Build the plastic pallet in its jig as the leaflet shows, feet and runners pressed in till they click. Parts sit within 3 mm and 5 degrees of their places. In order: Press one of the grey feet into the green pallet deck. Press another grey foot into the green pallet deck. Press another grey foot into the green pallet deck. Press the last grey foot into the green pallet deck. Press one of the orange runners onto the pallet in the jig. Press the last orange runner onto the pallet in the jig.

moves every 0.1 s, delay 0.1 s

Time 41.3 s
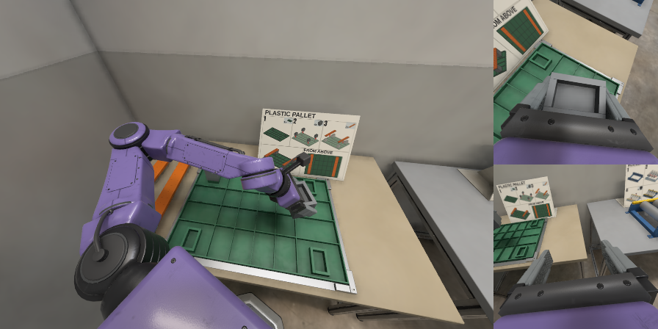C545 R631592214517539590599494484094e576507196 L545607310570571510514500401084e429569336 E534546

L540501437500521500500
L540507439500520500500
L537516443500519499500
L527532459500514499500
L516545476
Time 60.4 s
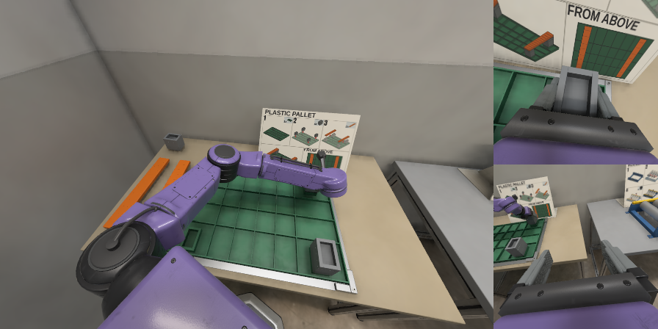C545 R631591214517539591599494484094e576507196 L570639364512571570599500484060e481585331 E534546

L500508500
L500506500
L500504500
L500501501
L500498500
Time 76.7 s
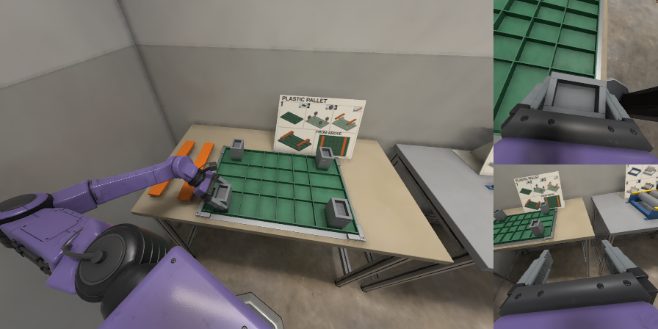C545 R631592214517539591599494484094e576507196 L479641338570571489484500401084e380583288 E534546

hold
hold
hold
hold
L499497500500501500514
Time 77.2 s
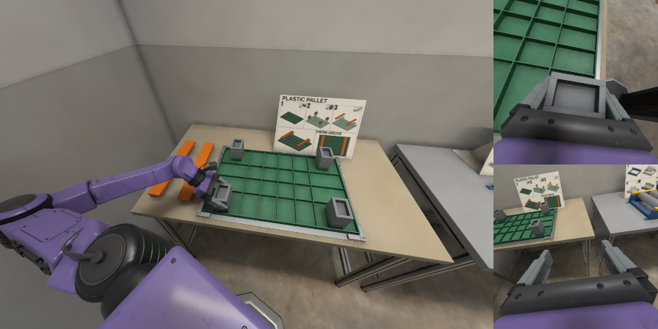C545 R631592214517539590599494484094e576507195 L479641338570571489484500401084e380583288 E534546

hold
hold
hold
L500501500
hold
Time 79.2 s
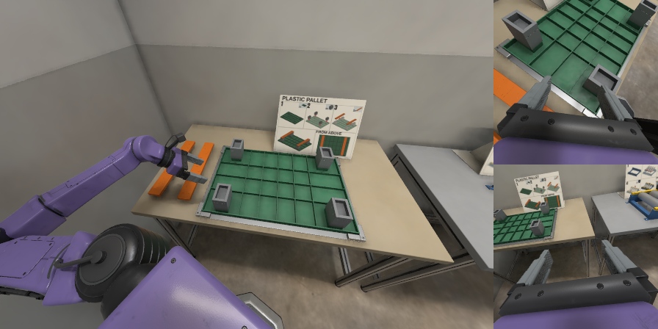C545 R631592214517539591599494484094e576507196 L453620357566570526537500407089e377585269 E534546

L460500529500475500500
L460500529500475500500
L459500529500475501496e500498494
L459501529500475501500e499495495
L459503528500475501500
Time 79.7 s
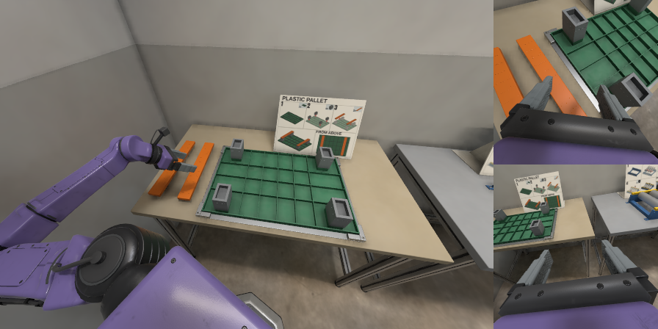C545 R631592214517539591599494484094e576507196 L436620370553571547568499426085e377586265 E534546

L459506528501475500500
L458510528501476500500
L458517527501476500500
L458523527500475501503
L460531526500476501500
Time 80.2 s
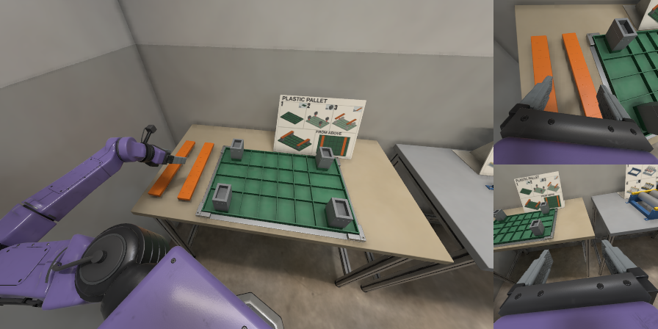C545 R631592214517539591599494484094e576507196 L420624380535570562587499451087e377585265 E534546

L462535525500477501496
L468533520500481500500
L476526515500485500500
L485517509500491500500
L491510505500495501500
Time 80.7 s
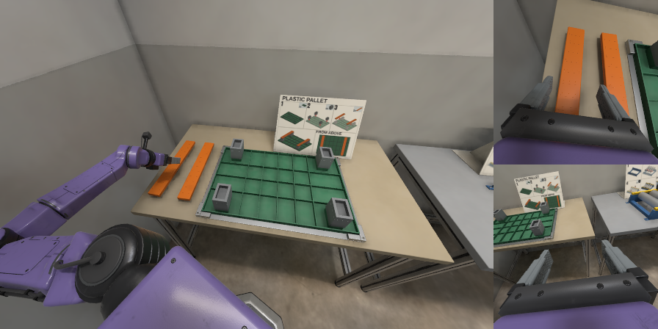C545 R631592214517539591599494484094e576507196 L406637389516571569598499478084e378587270 E534546

hold
hold
hold
L501510504
L502520509e501500512
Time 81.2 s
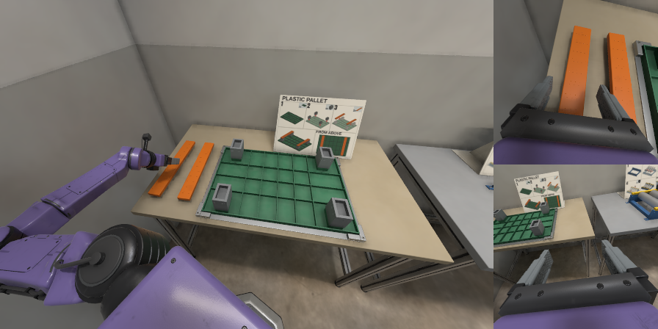C545 R631592214517539591599494484094e576507196 L405638390514571569598500480084e378587271 E534546

L502531514
L502535516
L502531514500499500500
L502524510
L502513506
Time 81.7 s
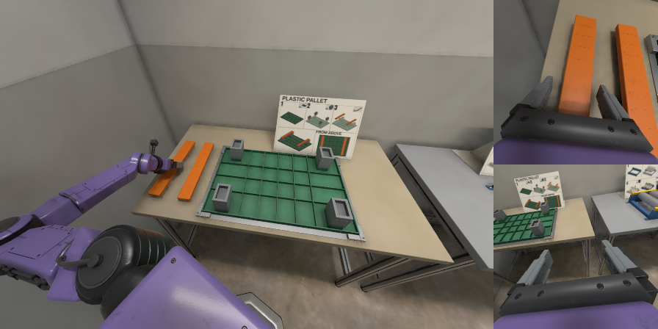C545 R631592214517539591599494484094e576507195 L406650395514571569598500480084e379589278 E534546

L501506502
L500501501
hold
hold
hold
L500500500500500500460
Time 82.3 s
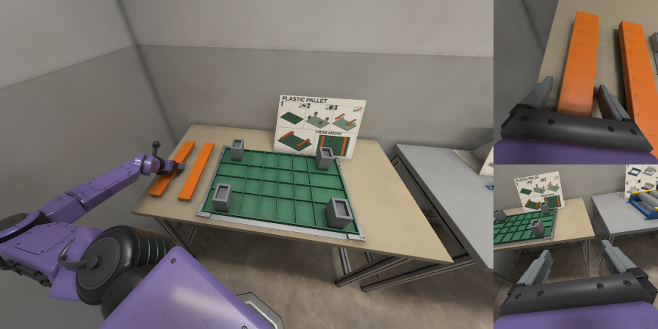C545 R631592214517539591599494484094e576507196 L406653396514571569598500481084e379589280 E534546

L500500500500500500460
L500500500500500500460
L500500499500500500490
L500500499500500500490
L500500499500500500490
L500500500
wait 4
L500488500
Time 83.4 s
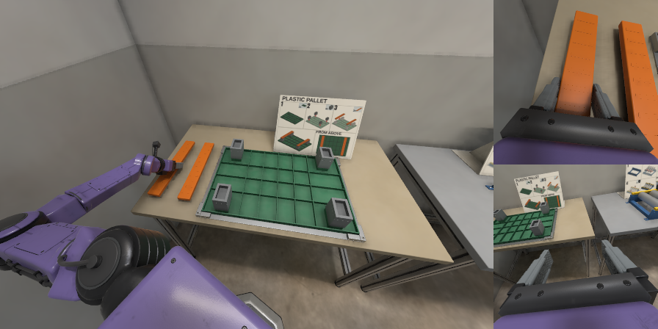C545 R631592214517539591599494484094e576507196 L406653396513571569598500481060e379589280 E534546

L500475500
L500456500
L501443500
L501436500
L501438500
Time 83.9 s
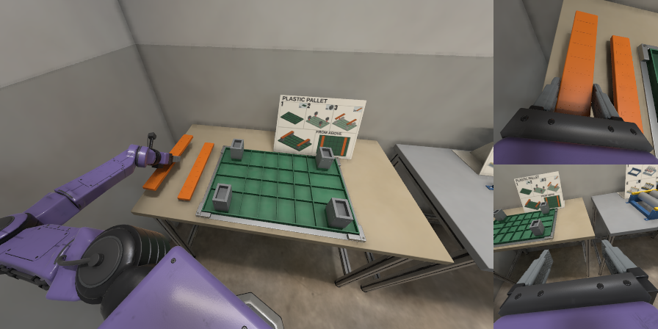C545 R631592214517539591599494484094e576507196 L406639396513571569598500481060e379587278 E534546

L501450500
L500464500
L500479500
hold
hold
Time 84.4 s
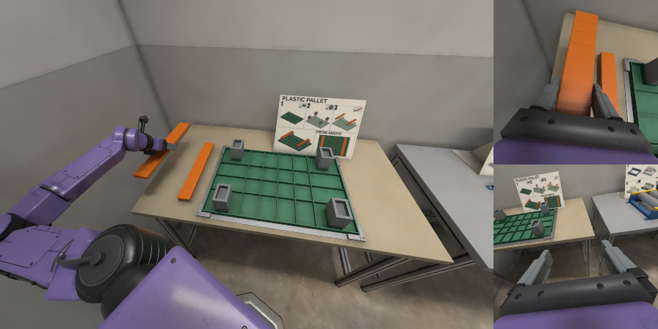C545 R631592214517539591599494484094e576507196 L406622396513571569598500481060e378585277 E534546

hold
hold
L512499498
L525499495
L543499491
L555498489
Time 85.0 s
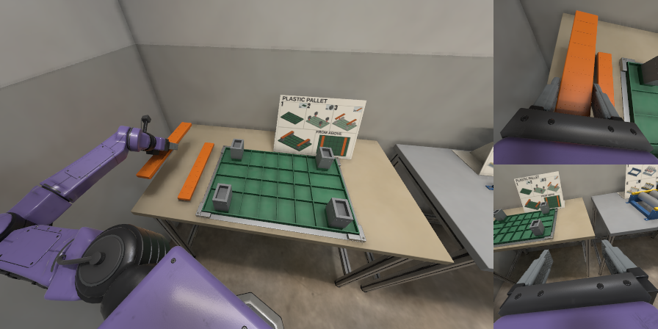C545 R631592214517539591599494484094e577507196 L411622395513571569598500481060e378585277 E534546

L564498487
L568498486e504492522
L570499486
L570499486
L570499486
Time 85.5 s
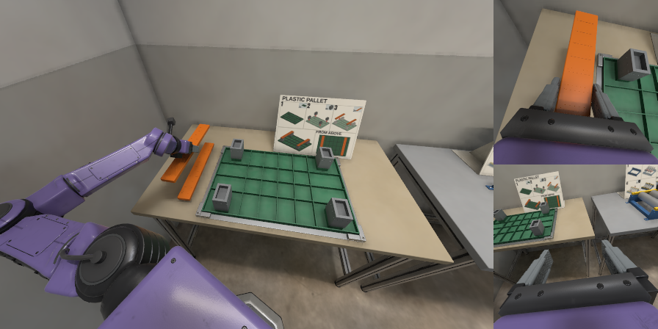C545 R631592214517539591599494484094e576507196 L437621390513571569598500481060e379583284 E534546

L570498486
L570498486500500500500
L570498486
L570498486
L570498486
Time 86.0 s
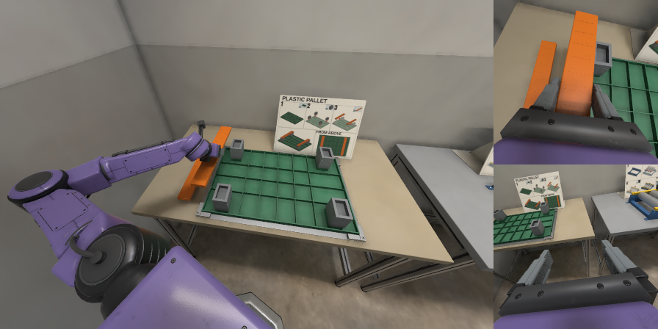C545 R631592214517539591599494484094e576507196 L466621384513571569598500482060e386579301 E534546

L570498485501500499500
L570498485
L570499485
L570499486500500500500e560488544
L570498486e565490539
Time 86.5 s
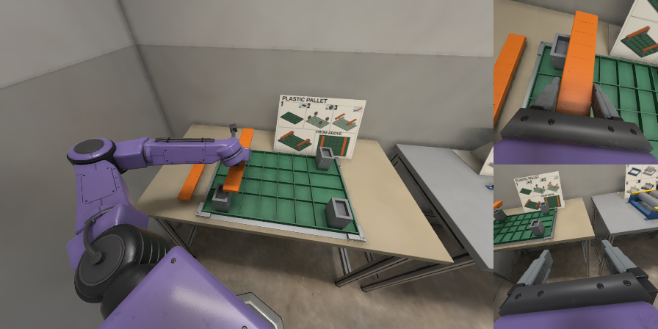C545 R631592214517539590599494484094e576507196 L498621378512570570599500483060e409572327 E534546

L570498486e567492533
L570497485e570493527
L570498485e571492520
Re500500500 L570498485500500499500e572494515
L569499485e573495508
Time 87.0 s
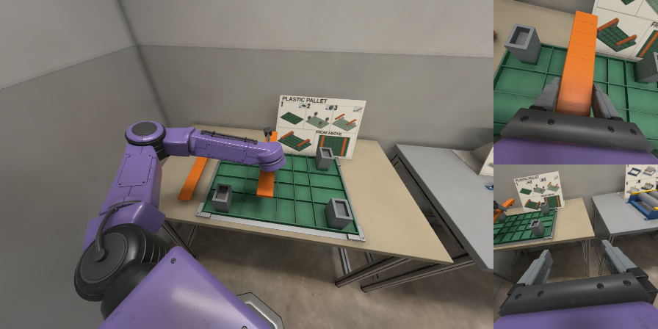C545 R631592214517539590599494484094e576507196 L524620373512571570599500483060e432569337 E534546

L569497485e570498503
L569498485
L569498486
L569498486
L569498486501500500500
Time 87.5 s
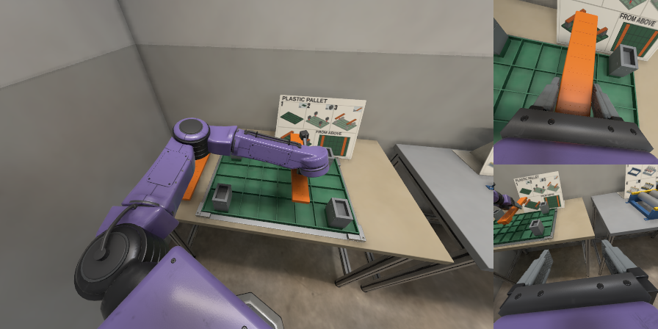C545 R631592214517539590599494484094e576507196 L556620366511571570599500484060e467568336 E534546

L569498486
L567498487
L563500487500500499500
L550503490
L536506493
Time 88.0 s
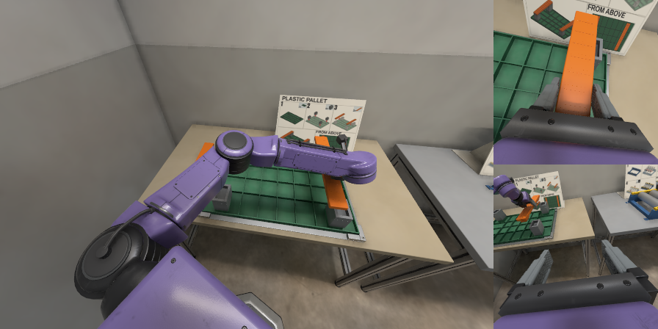C545 R631592214517539590599494484094e576507196 L581620361510571570599500485060e489570327 E534546

L520507497
L509506500
hold
L499502502
hold
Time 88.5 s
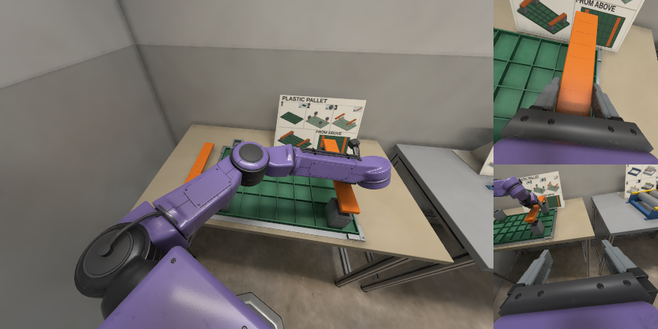C545 R631592214517539590599494484094e576507196 L588623359511571570599500485060e499574320 E534546

hold
hold
L500502501500499500500
L500506502
L500511502
L500514501
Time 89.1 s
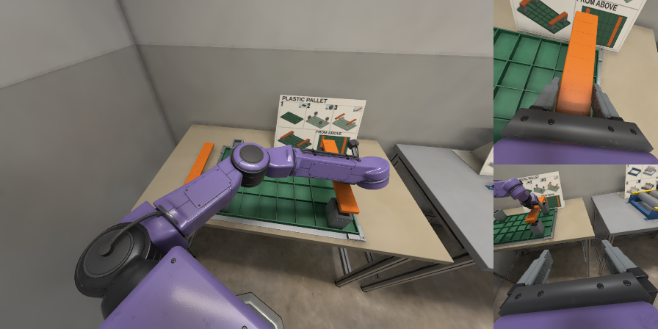C545 R631592214517539591599494484094e576507196 L588624360511571570599500485060e499574319 E534546

L500514500
L500513500
L500511500501500501500
L500508500
L499506501
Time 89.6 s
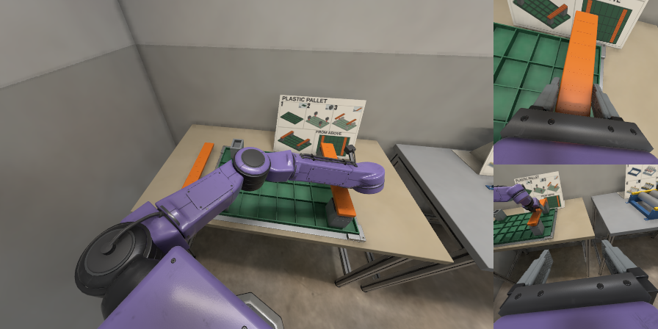C545 R631592214517539591599494484094e576507196 L589629360510571570599500485060e500578319 E534546

hold
hold
hold
L499502500
L499505499
L499506499
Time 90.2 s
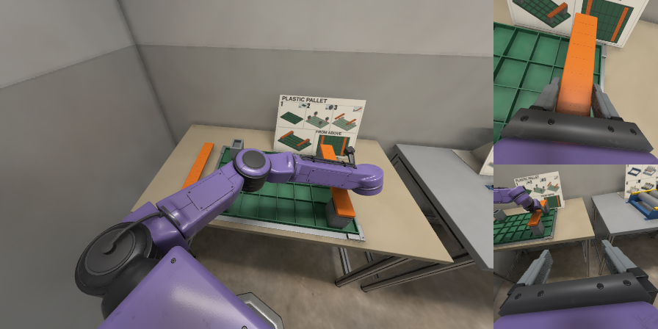C545 R631592214517539591599494484094e576507196 L588631360510570570599501485060e500578319 E534546

L499506499
L499506499
hold
L499502499
L499499499
L499498499
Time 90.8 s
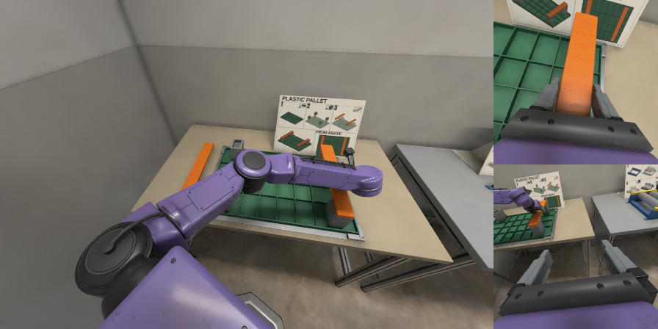C545 R631592214517539591599494484094e576507196 L589631360510570571599500485060e500579319 E534546

L499497499
hold
hold
L498490499
L498484499
L499482500
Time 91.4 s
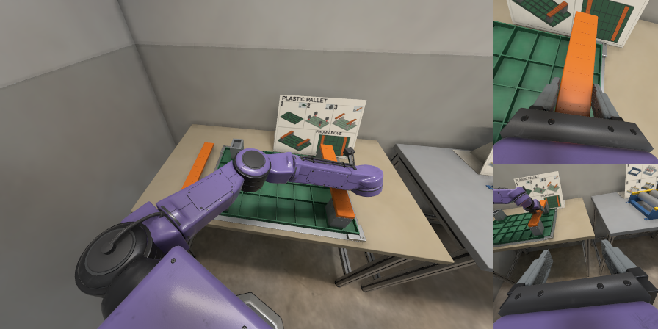C545 R630592214517539590599495484094e576507195 L588630360511570570599500485060e499578319 E534546

L499483499
hold
L499493499500499501500
hold
hold
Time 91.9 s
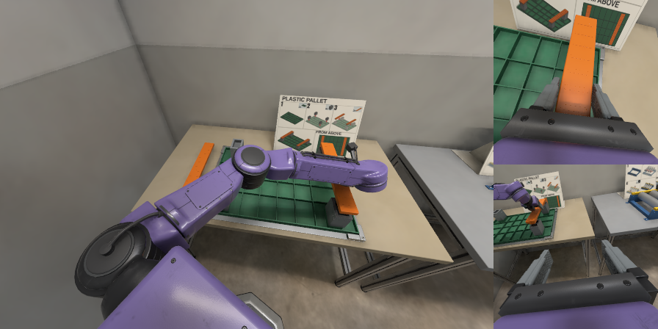C545 R631592214517539591599494484094e576507196 L588626360510570570599500486060e500576319 E534546

hold
hold
hold
hold
L500499499
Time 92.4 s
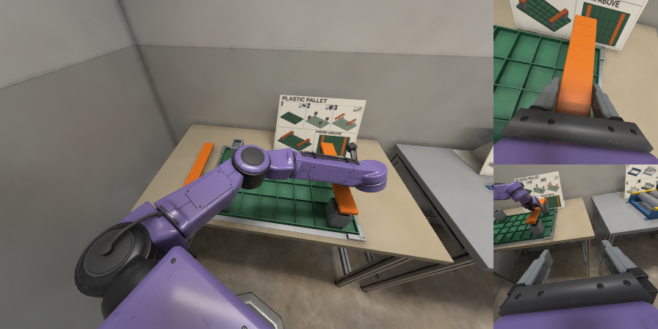C545 R631592214517539591599494484094e576507196 L588626360510570570599500486060e499576319 E534546

hold
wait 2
L500499501
L500500502500501500500
L500504502
L500508501
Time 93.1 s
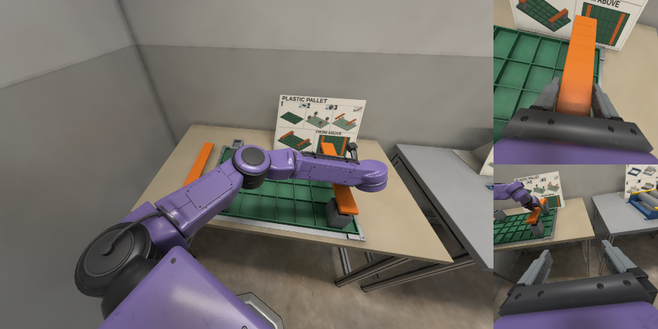C545 R631592214517539591599494484094e576507196 L588626360510571570599500485060e500576319 E534546

L500511500
L500511500
L500508500
hold
hold
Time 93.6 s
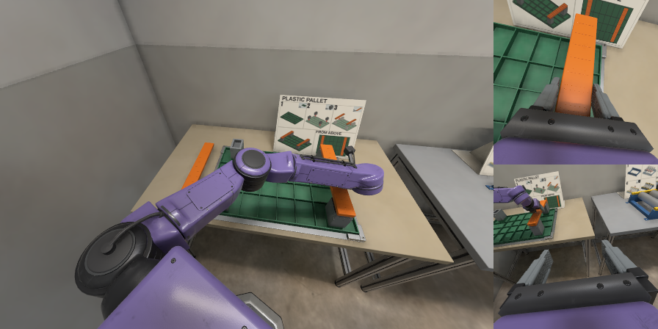C545 R631592214517539591599494484094e576507196 L588630360510570570599500485060e500578319 E534546

hold
L500493501
L500487501
L500485501
L499489500
L499494500
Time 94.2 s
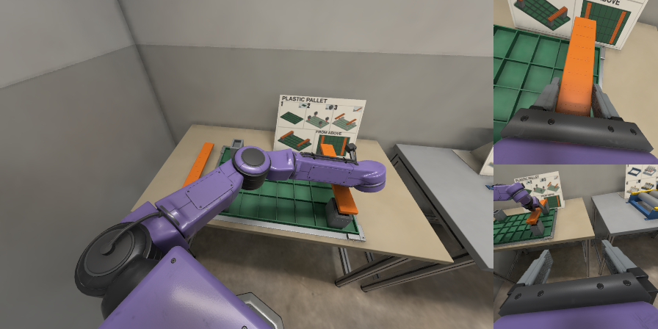C545 R631592214517539591599494484094e576507196 L588627360510571570599500485060e500577319 E534546

hold
hold
hold
L500498499501500499500
L500498499503500499500
L500497498504500499500
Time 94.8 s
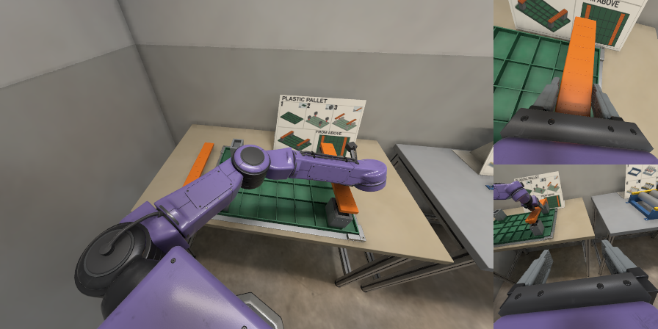C545 R631592214517539591599494484094e576507196 L588626360511570570599500485060e499576319 E534546

L500497499504500499500
hold
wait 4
L500500499
L500501499500500501500
L500504499
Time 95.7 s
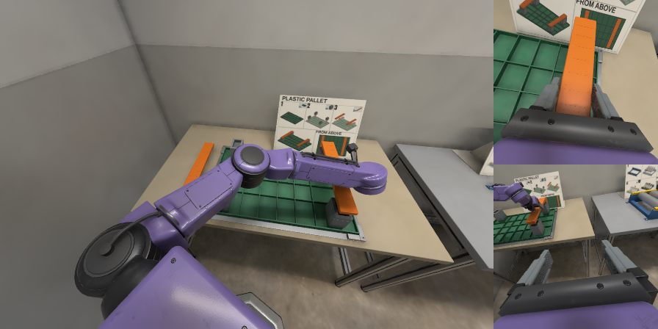C545 R631592214517539591599494484094e576507196 L588626360511567573599499485060e499575319 E534546

L499507499
L499510500
L499511500
L500508500
L500504499
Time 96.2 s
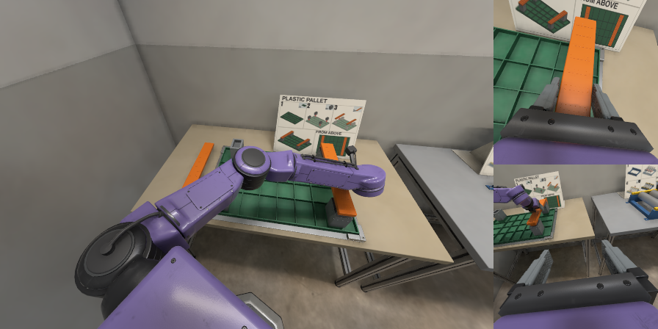C545 R631592214517539591599494484094e576507196 L588629360511567573599500485060e500578319 E534546

hold
hold
L500502499
L500505499
L500506499
L500506500
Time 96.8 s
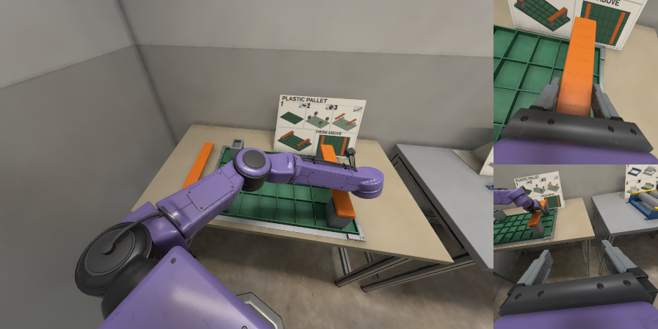C545 R631592214517539591599494484094e576507196 L589631360511567573599500485060e500578318 E534546

L500505500500500500500
hold
L500501499
L500497499
L500496499
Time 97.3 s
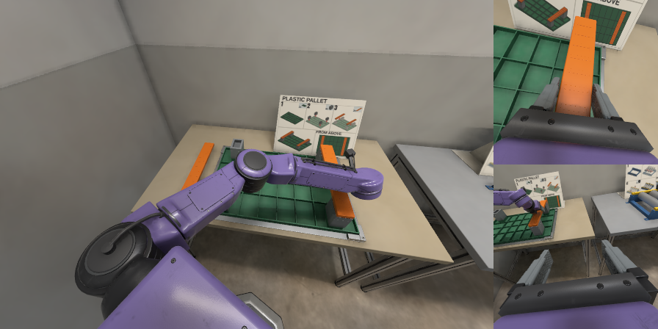C545 R631592214517539591599494484094e576507196 L589631360510567574599501485060e501578318 E534546

hold
hold
hold
L500496499500500499524
hold
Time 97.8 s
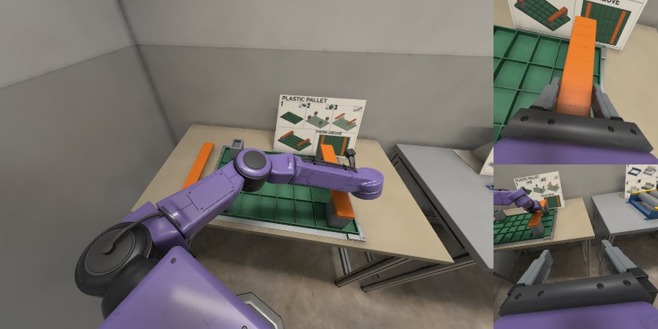C545 R631592214517539590599494484094e576507195 L588631360510567574599501485062e500578318 E534546

L499499499
hold
hold
hold
hold
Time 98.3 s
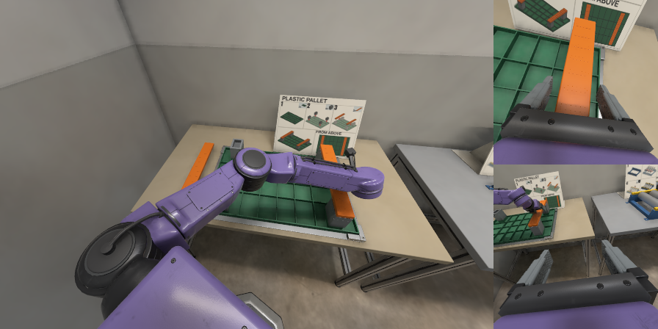C545 R631592214517539591599494484094e576507196 L589630360511567573599500485084e500578318 E534546

hold
L499488497
L496477496
L481470498499500500500e479481518
L463474501
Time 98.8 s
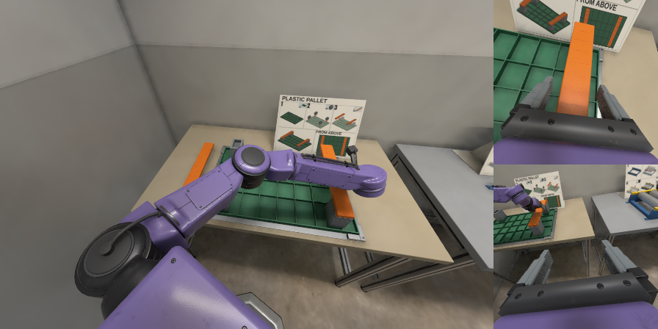C545 R631592214517539591599494484094e576507196 L588626359511567574599500485084e499576319 E534546

L444483507
L434491511498500500500
L428498513
L427500513497499501500
L427501513
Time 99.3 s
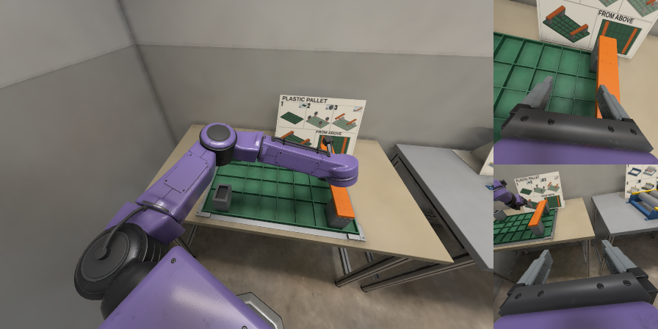C545 R631592214517539591599494484094e576507195 L565620362512568572599499484084e479569332 E534546

L427501513498499501500
L427501513498499501500
L427501513498499501500
L427502513498499501500
L427501513498499501500
